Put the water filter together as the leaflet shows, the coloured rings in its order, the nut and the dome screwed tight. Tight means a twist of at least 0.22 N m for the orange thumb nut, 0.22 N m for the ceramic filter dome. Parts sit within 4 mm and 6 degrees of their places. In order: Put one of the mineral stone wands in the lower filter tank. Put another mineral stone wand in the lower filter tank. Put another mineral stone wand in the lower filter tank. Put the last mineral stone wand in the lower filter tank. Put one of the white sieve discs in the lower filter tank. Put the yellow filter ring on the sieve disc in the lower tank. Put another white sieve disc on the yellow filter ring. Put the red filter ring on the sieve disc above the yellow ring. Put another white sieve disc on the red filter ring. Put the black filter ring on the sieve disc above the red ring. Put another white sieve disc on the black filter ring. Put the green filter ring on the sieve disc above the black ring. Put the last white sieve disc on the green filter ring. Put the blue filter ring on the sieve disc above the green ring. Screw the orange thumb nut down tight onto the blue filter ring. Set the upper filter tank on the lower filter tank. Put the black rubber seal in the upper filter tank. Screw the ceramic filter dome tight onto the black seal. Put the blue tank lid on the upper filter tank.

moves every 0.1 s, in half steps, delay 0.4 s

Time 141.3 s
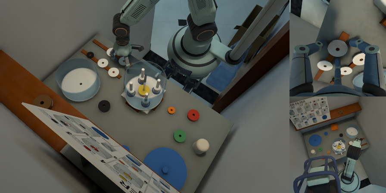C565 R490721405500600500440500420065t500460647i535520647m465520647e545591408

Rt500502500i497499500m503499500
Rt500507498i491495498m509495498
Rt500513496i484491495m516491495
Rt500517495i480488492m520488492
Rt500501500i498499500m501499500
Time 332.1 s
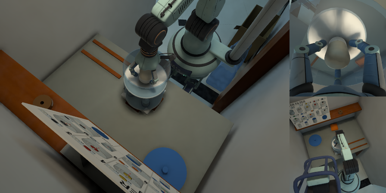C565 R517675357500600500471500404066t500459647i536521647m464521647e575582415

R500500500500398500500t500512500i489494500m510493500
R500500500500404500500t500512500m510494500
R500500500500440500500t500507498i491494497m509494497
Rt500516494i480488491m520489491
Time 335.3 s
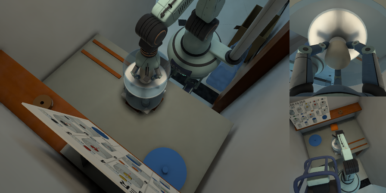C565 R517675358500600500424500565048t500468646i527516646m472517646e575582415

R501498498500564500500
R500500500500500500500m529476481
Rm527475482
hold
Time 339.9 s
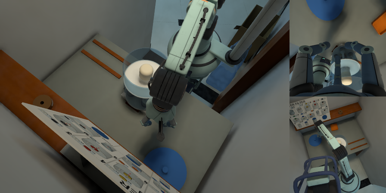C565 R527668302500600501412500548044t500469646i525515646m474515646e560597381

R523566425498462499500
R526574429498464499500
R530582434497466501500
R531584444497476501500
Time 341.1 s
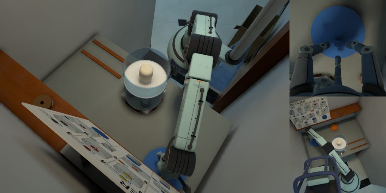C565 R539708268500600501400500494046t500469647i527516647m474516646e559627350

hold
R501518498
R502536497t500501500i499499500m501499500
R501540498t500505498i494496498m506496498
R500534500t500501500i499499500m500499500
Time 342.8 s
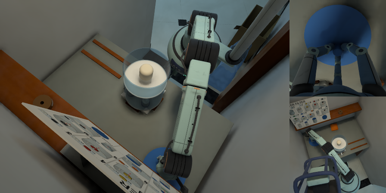C565 R539717268500600500400500495022t500481647i516510647m484510647e559630349

Ri487492493
Rt500511495m513492493
R500496500
R501478503t500512494i486491492m514492492
R499456506
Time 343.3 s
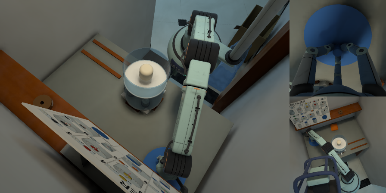C565 R539717267500600500400500495020t500482646i515509646m484509646e559630348

R494432520i485491491m515491491
R490416534t500513494i484490491m516491491
R488408545t500515493i482489489m518489489
R487412551
R487412555
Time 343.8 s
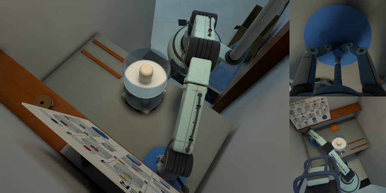C565 R539711268500600500400500495020t500482646i515509646m485509645e559625351

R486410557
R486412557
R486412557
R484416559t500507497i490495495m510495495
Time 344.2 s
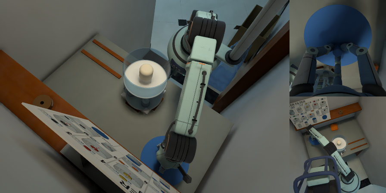C565 R536691278500600500400500495019t500482646i515509645m485509645e559611363

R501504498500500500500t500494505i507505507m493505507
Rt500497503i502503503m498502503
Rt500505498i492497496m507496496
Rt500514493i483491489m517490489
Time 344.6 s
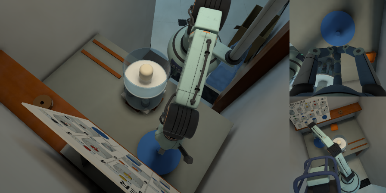C565 R533672291500600500400500494000t500491642i506502640m494503640e560601375

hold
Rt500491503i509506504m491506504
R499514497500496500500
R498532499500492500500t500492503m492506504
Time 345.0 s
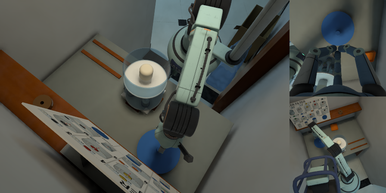C565 R534675289500600500400500494000t500491643i506503642m494503642e560603372

R498552499500486500500t500487501i513508502m487508502
R499568497500476500500t500494501i505503501m495503501
R499578497500470500500t500487500i512507500m488507500
R498582499500468500500i508505500
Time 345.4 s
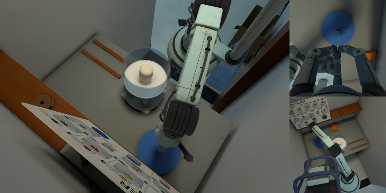C565 R534677289500600500400500492012t500485646i512507645m488507645e560603371

R498578499500472500500i507504500m493504500
R499576497500478500500
R501560498500486500500
R501542498
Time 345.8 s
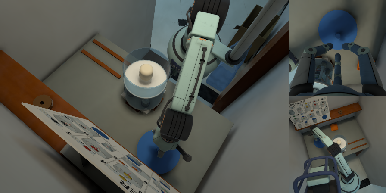C565 R534692289500600500403500475035t500473647i522513646m478513646e559606368

R500520500
R500508500
hold
hold
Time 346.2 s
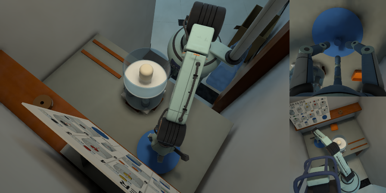C565 R534706288500600501408500461046t500469647i527516646m473515646e557610364

hold
R503518499
R503536499
R503542499t500505499i494496498m507496498
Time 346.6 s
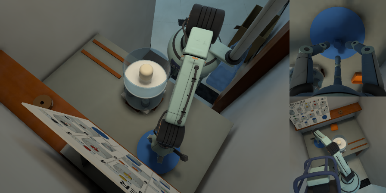C565 R534708288500600500408500461046t500469646i527516646m473515646e557611364

R502534501t500503500i498499500m502499500
R500520500t500507498i492495497m509495497
Rt500499501i501501501m499501501
Rt500499501m498501501
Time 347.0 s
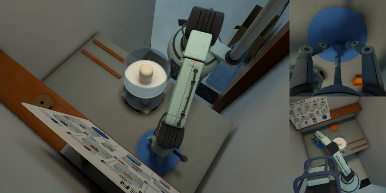C565 R534714288500600500408500461044t500470646i526515646m474515646e557613362

Rt500503501i498499502m502499502
Rt500512500i491495501m509495501
Rt500512500i490494500m510494500
Rt500503499i496497498m504497498
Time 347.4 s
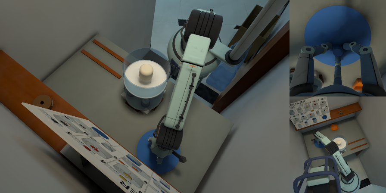C565 R534717288500600500408500461037t500472646i523513646m478513646e557614362

Rt500508496i489494494m512493493
Rt500513493i483490490m518489489
Rt500515492i483491490m518489489
Rt500514493i484491491m517490490
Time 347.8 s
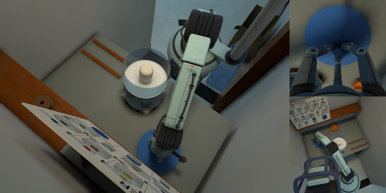C565 R534716288500600500408500461022t500481647i517510647m483510648e557614362

hold
Rt500513494
Rm517489490
R500496500
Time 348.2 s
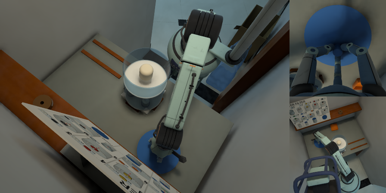C565 R534717288500600500408500461020t500482645i515509645m484509646e557614362

R501476503
R500452504
R498428511
R496412518t500514493i483491490m518488489
R492400524t500516492i481490488m521487487
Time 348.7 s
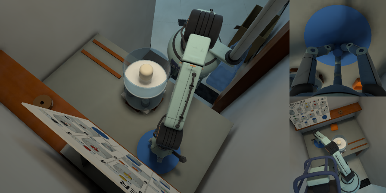C565 R534715288500600500408500461020t500482646i515509645m484509646e557613362

R493398526t500518490i478488486m523486485
R492398528t500519490m524485484
R493396531i478488486
R493396531
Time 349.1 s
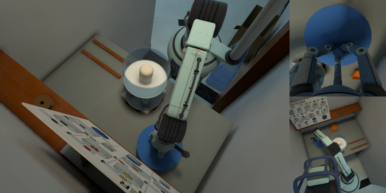C565 R533696292500600500408500461019t500482646i515509645m484509646e559605370

R493396531
R491400537
R491404544
R488420554
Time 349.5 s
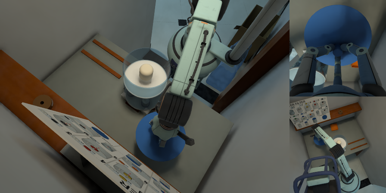C565 R531674298500600500408500461019t500483645i515509645m484509646e561598379

R485436566
R481458583
R477474597
R476486603
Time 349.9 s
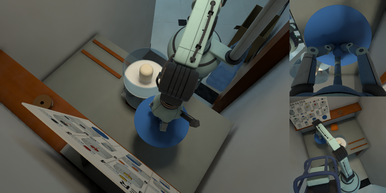C565 R529654308500600500408500461019t500483645i515509645m484509646e563592388

R476492603
R475498604
R473502603
R474508597
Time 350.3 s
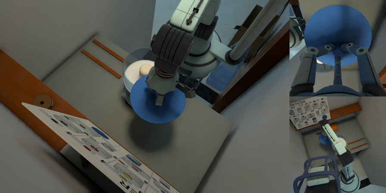C565 R525647327500600499408500461019t500483645i515509645m484509646e567586404

R478516581
R484524556
R491524532
R496514514
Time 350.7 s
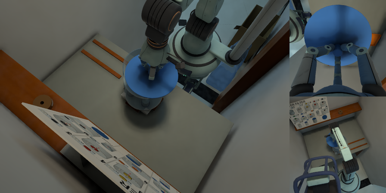C565 R520648349500600499408500461019t500483645i515509645m484509646e575582416

R499506506
hold
hold
hold
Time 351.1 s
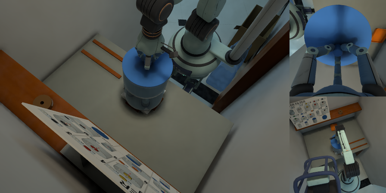C565 R517652358500600500408500461019t500483645i515509645m484509646e578582419

hold
R498502499
R498506499
R500510500
R500508500
R500508500
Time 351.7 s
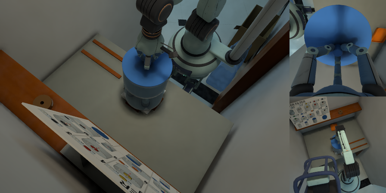C565 R517653358500600500408500461019t500483645i515509645m484509646e578582419

R500508500
R502506501
R502506501
R500506500
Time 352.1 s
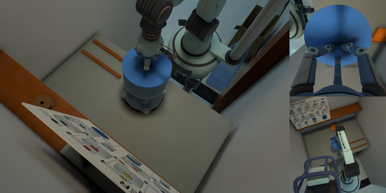C565 R517654358500600500408500461019t500483645i515509645m484509646e578582419

hold
hold
R500502500t500515493i483491491m518488489
Rt500505498i494497498m507496497
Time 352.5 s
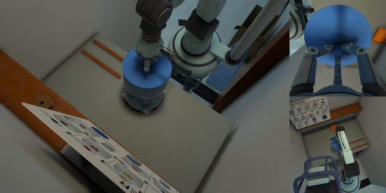C565 R517656358500600500408500461019t500483645i515509645m484509646e578582419

R500500500t500499500i501500500m499500500
Rt500497500i503501500m497501500
Rt500495500i504502500m496502500
Rt500486500i512507500m488507500
hold
Ri508505501m492505501
Rt500498501
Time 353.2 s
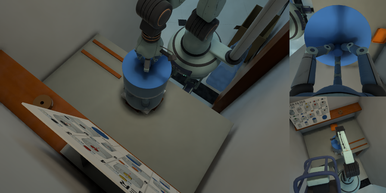C565 R517656358500600500408500461024t500480646i517510646m482510646e578582419

Rt500500501
hold
hold
R500496500
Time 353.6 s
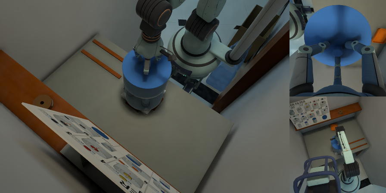C565 R517656358500600500408500461050t500467646i528516647m471516647e578582419

R500482500
R502464501t500498500i501501500m499501500
R504446505
R504434509t500495500i505503500m496502500
R509436515
R517444522t500496500i504503500m496502500
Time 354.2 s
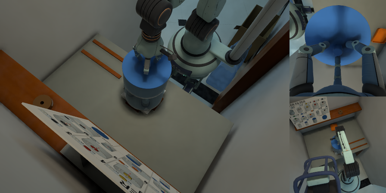C565 R517654358500600500408500461050t500467647i528516647m471517647e578582419

R518462523t500496500i504502500m496502500
R516480520
R508492510
R502498504
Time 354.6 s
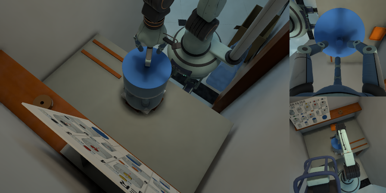C565 R519641360500600500408500461059t500463647i532519647m468518647e582581422

hold
hold
hold
hold
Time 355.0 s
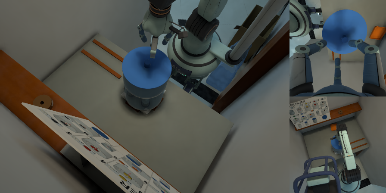C565 R522636364500600500408500461065t500459647i535520647m465520647e584581424

hold
hold
hold
hold
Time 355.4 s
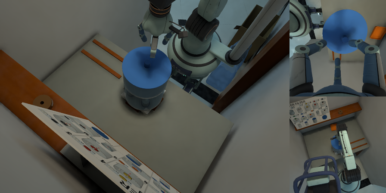C565 R522636364500600500408500461065t500459647i535520647m465520647e584581424

hold
hold
hold
hold
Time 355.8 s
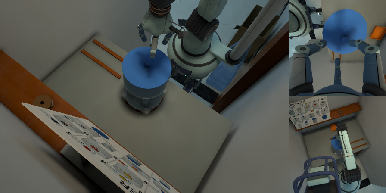C565 R522636364500600500408500461065t500459647i535520647m464520647e584581424

done
